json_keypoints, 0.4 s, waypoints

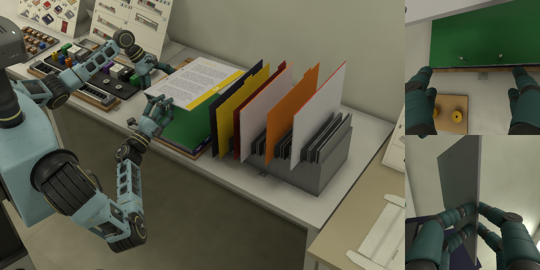R 537 76 182, 89 21 41, -42 0 91, 0, tips 19 -4 128, 19 9 131, -19 9 132, -19 -5 129. L 635 260 95, 32 -44 -84, -94 -23 -24, 112, tips 19 66 131, 19 -66 131, -19 -66 131, -19 66 131. Base. Camera -123 -1065 1211, 42 61 -67, 79 -62 -7
{"right": {"points": [430.1, 50.3, 133.3, 540.8, 75.7, 173.4, 532.4, 75.7, 191.6], "thumb": [18.9, -4.0, 128.1], "index": [18.6, 9.3, 131.3], "middle": [-18.6, 8.9, 131.6], "ring": [-18.6, -4.5, 128.8]}, "left": {"points": [595.9, 313.3, 195.5, 572.7, 244.9, 79.3, 696.8, 275.6, 111.0], "thumb": [18.6, 66.1, 131.0], "index": [18.6, -66.1, 131.1], "middle": [-18.6, -66.0, 131.1], "ring": [-18.6, 66.1, 131.0]}, "base": [0.0, 0.0, 0.000]}

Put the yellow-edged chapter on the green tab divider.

{"right": {"points": [422.1, 55.4, 52.3, 532.5, 82.4, 92.3, 524.4, 80.6, 110.7], "thumb": [19.2, 13.6, 118.6], "index": [18.6, -29.3, 100.7], "middle": [-18.6, -30.7, 99.1], "ring": [-18.6, 26.9, 105.4]}, "left": {"points": [595.8, 313.2, 195.6, 572.5, 244.8, 79.3, 696.6, 275.5, 111.1], "middle": [-18.6, -66.1, 131.0]}, "base": [0.0, 0.1, 0.000]}
